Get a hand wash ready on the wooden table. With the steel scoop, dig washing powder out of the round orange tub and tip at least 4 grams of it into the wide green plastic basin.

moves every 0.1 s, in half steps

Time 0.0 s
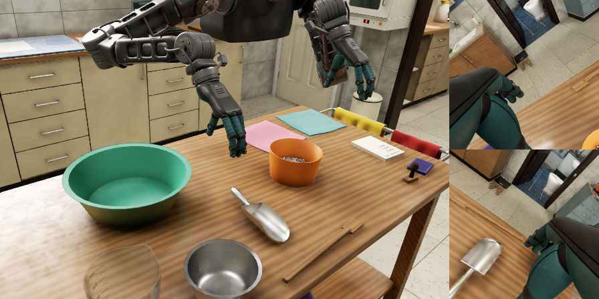C527 R506597448499600500564501423096t515488623i521606624m504606625r487607622e419562520 L588578498500600500437500578096t515512623i521394624m504394625r487393622e603589580

hold
R500502500 L500502500
Re500492502 Le499494506
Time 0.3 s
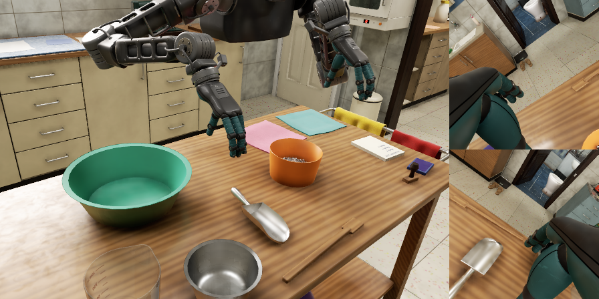C527 R506598448499600500564501423096t515488623i521606624m504606625r487607622e419562520 L588578498500600499437500578096t515512623i521394624m504394625r487393622e603589580

Re500482504 Le501488512
Re499474506 Le500482518
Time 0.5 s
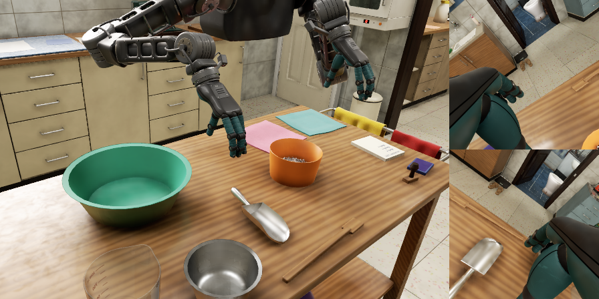C527 R506598448499600500564501423096t515488623i521606624m504606625r487607622e419560520 L588578498500600499437500578096t515512623i521394624m504394625r487393622e603588581

Re501472506 Le500480522
Re501470506 Le500476522
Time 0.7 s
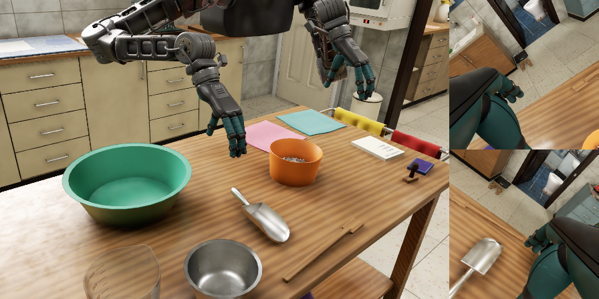C527 R506598448499600501564501423096t515488623i521606624m504606625r487607622e419558521 L588578498500600499437500578096t515512623i521394624m504394625r487393622e603586583

Re501470506 Le500476522
R500500500e502472504 L500500500e500478518
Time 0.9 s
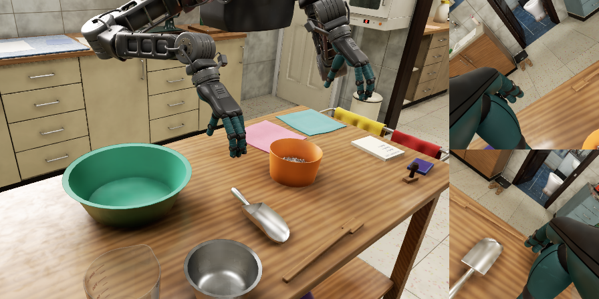C527 R506598448499600501564501423096t515488623i521606624m504606625r487607622e419554521 L588578498500600500437500578096t515512623i521394624m504394625r487393622e603583586

Re502478504 Le501482514
L500498500
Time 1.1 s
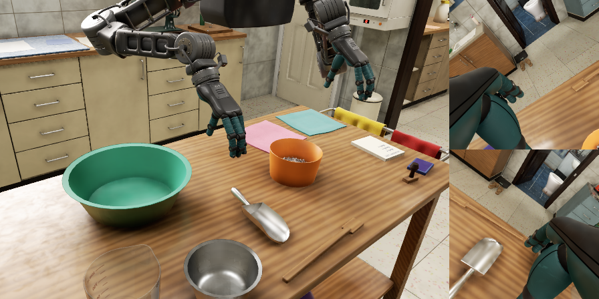C527 R506598448499600501564501423096t515488623i521606624m504606625r487607622e419552522 L588578498500600500437500578096t515512623i521394624m504394625r487393622e603581587

hold
hold
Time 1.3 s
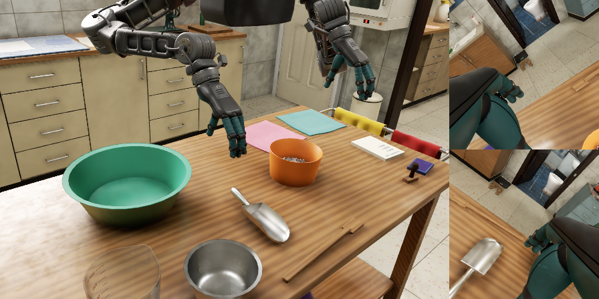C527 R506598448499600501564501423096t515488623i521606624m504606625r487607622e419552522 L588578498500600500437500578096t515512623i521394624m504394625r487393622e603581587

hold
hold
Rt501502501i500498501m500498500r500498500
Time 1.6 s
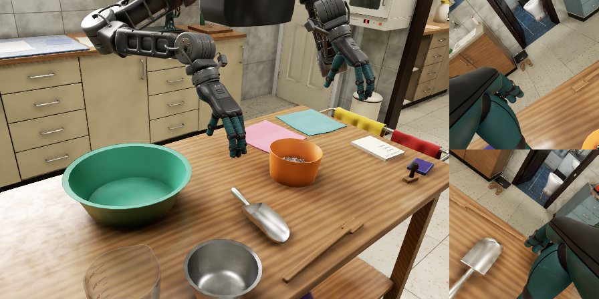C527 R506598448499600501564501423096t515488623i521606624m504606625r487607622e419552522 L588578498500600500437500578096t515512623i521394624m504394625r487393622e603581587

Rt499509501i501500500m500487501r500490502 L500500500
Rt498510501i501494501m500487501r499487503
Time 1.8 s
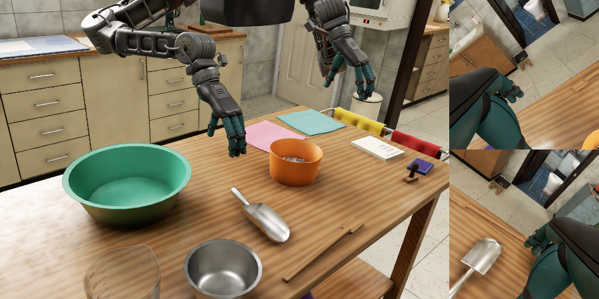C527 R506598448499600500564501423096t515491624i521604625m504602626r487603622e419552522 L588578498500600499437500578096t515512623i521394624m504394625r487393622e603581587

Rt499512501i500494502m498490502r500487502
Rt501513500i500492502m499487499r500490501
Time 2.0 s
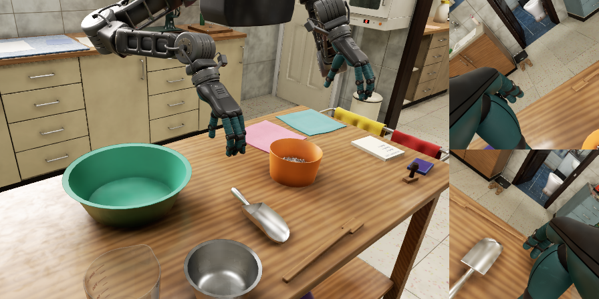C527 R506598448499600500564501423081t514501625i522600626m503593627r487592624e419552522 L588578498499600499437500578096t515512623i521394624m504394625r487393622e603581587

Ri500493501m500487499r500493500
Ri500498500m501487498r500495499
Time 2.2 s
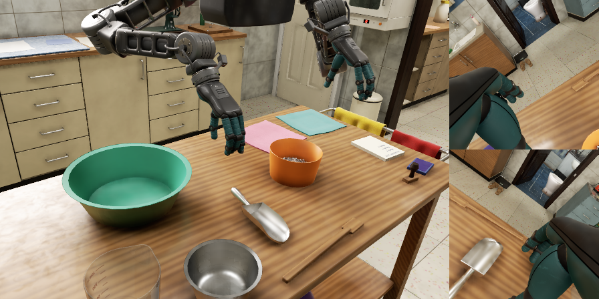C527 R506598448499600500564501423066t515508624i522594627m503583626r487588624e419552522 L588578498499600499437500578096t515512623i521394624m504394625r487393622e603581587

Ri500497500m501487498r500496499
Rt500501500i500495500m501488497r500497499
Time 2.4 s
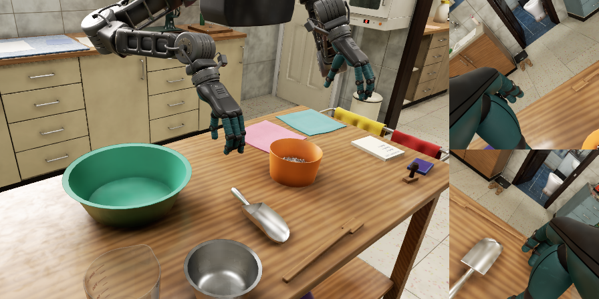C527 R506598448499600500564501423060t515509624i522594627m504575624r487585623e419552522 L588578498499600499437500578096t515512623i521394624m504394625r487393622e603581587

Rm501488496r500496499
Ri500495500m500488496r500496498
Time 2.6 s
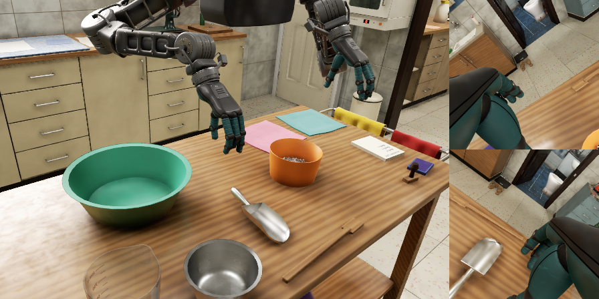C527 R506598448499600500564501423054t515509624i522590627m504567622r487583623e419552522 L588578498500600500437500578096t515512623i521394624m504394625r487393622e603581587

Ri499495500m500489495
Rm500489495
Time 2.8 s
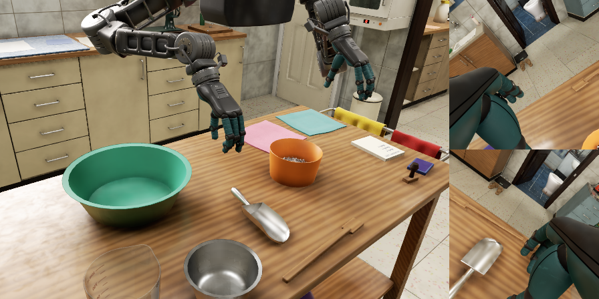C527 R506598448499600500564501423049t515509624i521586627m504560619r487581621e419552522 L588578498500600500437500578096t515512623i521394624m504394625r487393622e603581587

R500500500500502500500i500496499m501489494 L502500502
R502502500500504500500i500497499m501490493 L507500509
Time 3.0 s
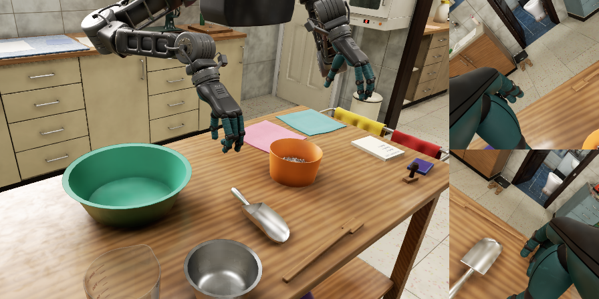C527 R506598448499600500563501422044t515509624i521584626m505553615r487581621e419552522 L588578499500600499437500578096t515512623i521394624m504394625r487393622e603581587

R504506502500510500500i500497499m500490493 L518500524
R508510505500516500500i500497499m500491492 L530500541
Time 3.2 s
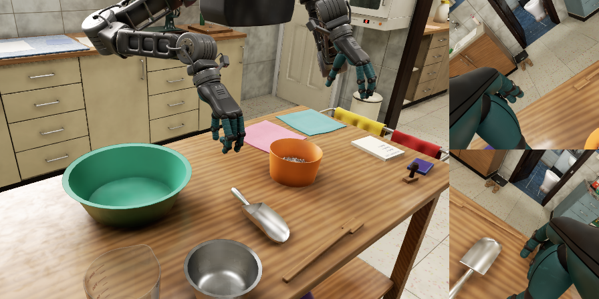C527 R506598448499600501561501421041t515509624i521583626m505548611r487581621e419552522 L589578500500600499437500578096t515512623i521394624m504394625r487393622e604582589

R509516507500526502500m501492492 L544500563
R511522507502534502500i500499500m501492492 L557500580e541514572
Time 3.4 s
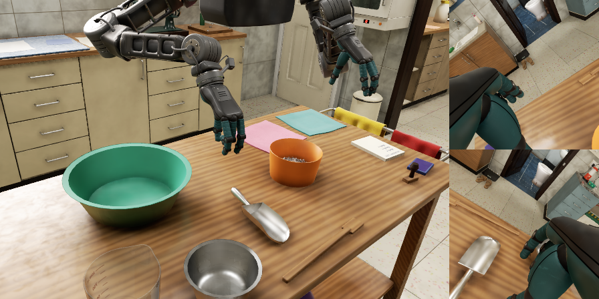C527 R507599448499600501554501416037t515509624i521580625m505542606r487581621e420554522 L594578506499600499437500578096t515512623i521394624m504394625r487393622e607583594

R513524507502538502500m500493491 L565500591e568502585
R515524508500540502500m500493491 L569500595e569498593
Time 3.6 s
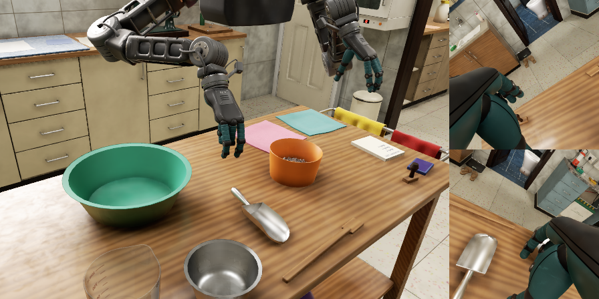C527 R508603449498600502539502408034t515509624i521581625m506536599r487581621e423557521 L602578518500600499437501578096t515512623i521394624m504394625r487393622e613584603

R517524508500540504500m500494491 L569500595e553500598
R515524510500540504500m500497493 L567500595e536500604
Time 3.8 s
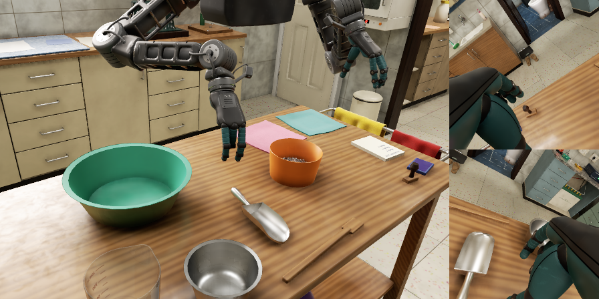C527 R510604450497600502529502404033t515509624i521580625m506533595r487581621e426561521 L607578525500600499437501578096t515512623i521394624m504394625r487393622e619584613

R513524507500540502500m500499495 L567500593
R515524510502540502500m500500496 L569500595
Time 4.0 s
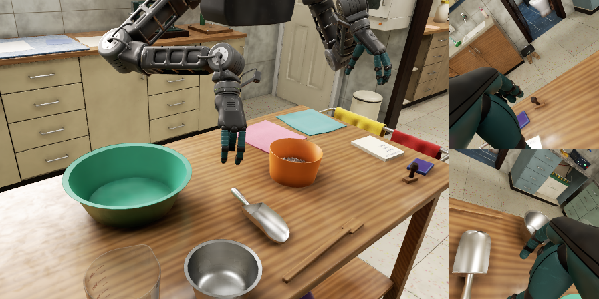C527 R511607451497600502515502401032t515509624i521580625m506532591r487581621e430565520 L614578535499600499437500578096t515512623i521394624m504394625r487393622e622584625

R515526510502540502500m500500496 L557500578
R513522507500536504500m500501496 L532500541
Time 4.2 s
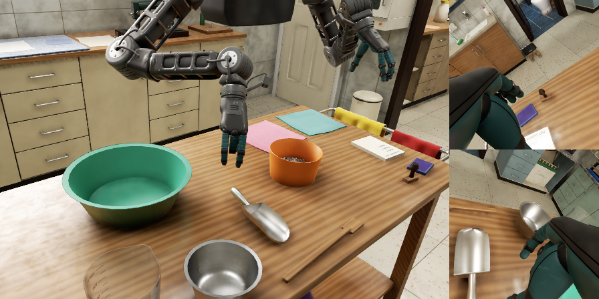C527 R513610452497600503497503400032t515509624i521580625m506532587r487581621e434569520 L621578545500600499437500578096t515512623i521394624m504394625r487393622e623582636

R508514503500524502500m500501496
R502504498
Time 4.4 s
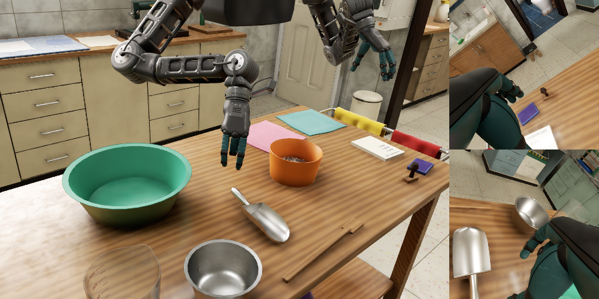C527 R514611452496600503490503401032t515509624i521580625m506533585r487581621e438572520 L622578545500600499437500578096t515512623i521394624m504394625r487393622e624582638

Rm500500499
hold
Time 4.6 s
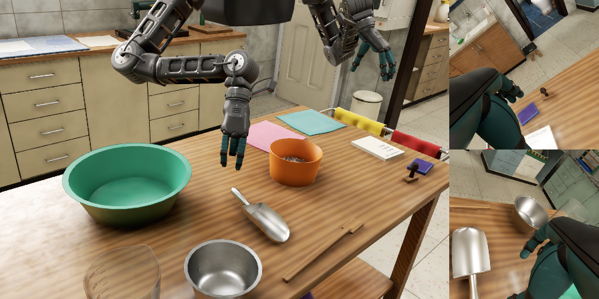C527 R514611453496600503490503401032t515509624i521580625m506533584r487581621e438573520 L622578545500600499437500578096t515512623i521394624m504394625r487393622e624582637

hold
hold
R500500500
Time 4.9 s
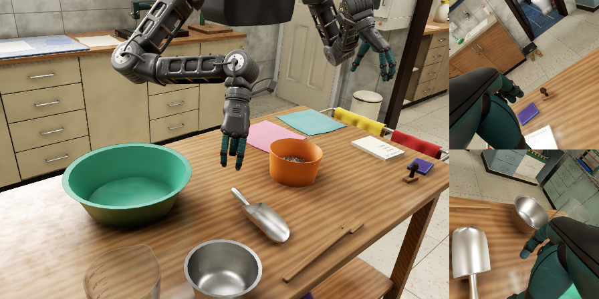C527 R514611452496600503490503401032t515509624i521580625m506533584r487581621e438573520 L622578545500600499437500578096t515512623i521394624m504394625r487393622e624582637

R500502500500504500500
R504508502500510502500
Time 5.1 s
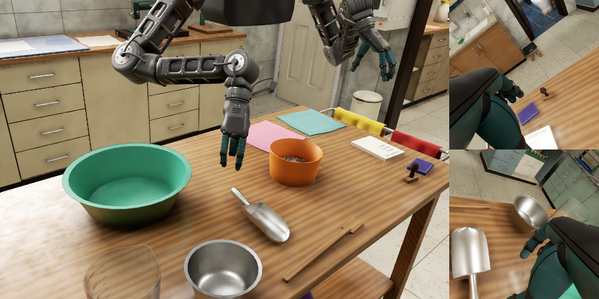C527 R514611452496600503488503401032t515509624i521580625m506533584r487581621e439573520 L622578545500600499437500578096t515512623i521394624m504394625r487393622e624582637

R508516503500516502500
R512524505500524502500
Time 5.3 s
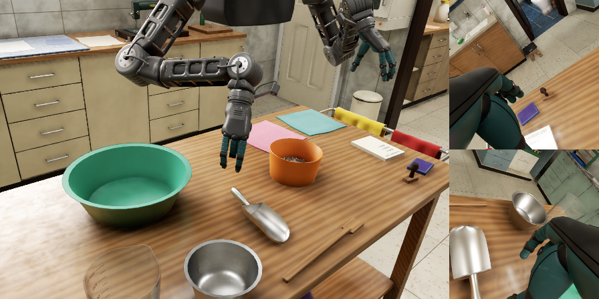C527 R514613453495600503484503401032t515509624i521580625m506533584r487581621e441575520 L622578545500600499437500578096t515512623i521394624m504394625r487393622e624582637

R512528505502530500500
R513532507502534502500
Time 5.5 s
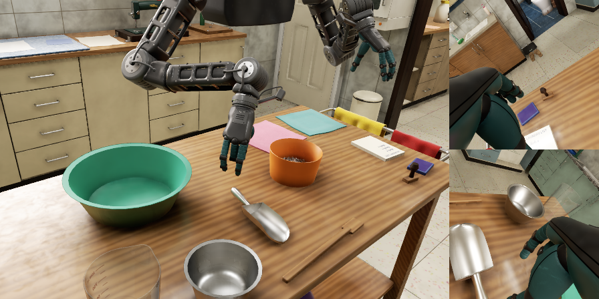C527 R515616453496600504474503404032t515509624i521580625m506533584r487581621e445578521 L622578545500600499437500578096t515512623i521394624m504394625r487393622e624582637

R515532508500536502500
R517534508500536502500
